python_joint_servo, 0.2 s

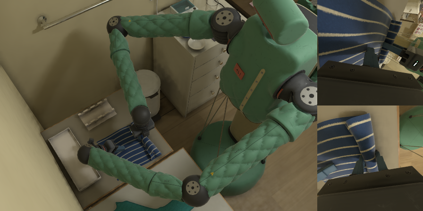R joints 69 50 -90 124 -111 84 -12, 591 -161 815, 0 0 -100, -100 4 0, 32. L joints 74 5 -94 64 121 -103 -29, 712 -160 817, -76 -1 -65, -65 0 76, 0. Torso joints 675. Base. Camera 908 455 2224, -29 -44 -85, -84 55 0
right.servo_j([1.208, 0.867, -1.574, 2.170, -1.931, 1.471, -0.207])
right.gripper.move(0.032)
left.servo_j([1.290, 0.083, -1.644, 1.110, 2.103, -1.793, -0.508])
left.gripper.move(0.000)
torso.move(0.675)
base.move(0.000, 0.000, 0.000)

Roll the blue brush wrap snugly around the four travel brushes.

left.servo_j([1.288, 0.081, -1.644, 1.106, 2.102, -1.793, -0.510])
left.gripper.move(0.004)
